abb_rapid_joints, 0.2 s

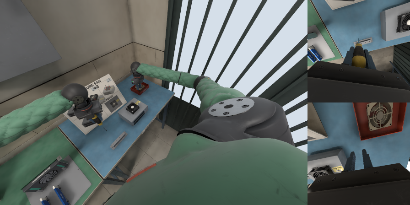R joints 43 51 -49 98 63 -94 19, 771 -385 124, 0 1 -100, 28 -96 -1, 22. L joints 70 34 -81 127 75 -97 77, 556 18 260, 0 -1 -100, -22 -97 1, 29. Torso joints 879. Base. Head -38 50. Camera 125 -51 773, 50 -40 -77, -62 -79 0
T_ROB_R: MoveAbsJ [42.9,50.9,-49.2,97.5,62.9,-93.9,18.9], vmax, fine, tool0;
T_ROB_R: g_MoveTo 21.9;
T_ROB_L: MoveAbsJ [70.5,34.5,-81.3,127.0,75.0,-96.9,77.4], vmax, fine, tool0;
T_ROB_L: g_MoveTo 28.8;
Set_torso [878.6];
Set_base [0.0,0.0,0.0];
Set_head [-38.1,49.9];

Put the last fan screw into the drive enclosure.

T_ROB_R: MoveAbsJ [44.7,49.1,-49.4,91.2,62.1,-92.8,14.7], vmax, fine, tool0;
T_ROB_L: g_MoveTo 0.0;
Set_base [0.0,-0.1,0.0];
